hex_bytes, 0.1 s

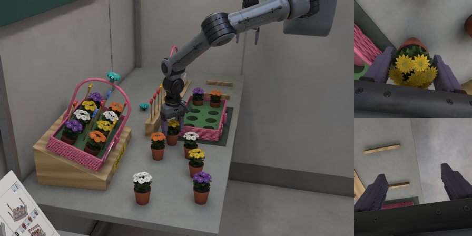R 407 552 2154, 0 100 0, 98 0 -20, 93. L 1 768 1467, 0 100 0, -84 0 -55, 68. Base. Camera 834, 1 43 90, 100 -3 0

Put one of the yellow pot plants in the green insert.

80080080080080080001B80080080080080080057F800800800
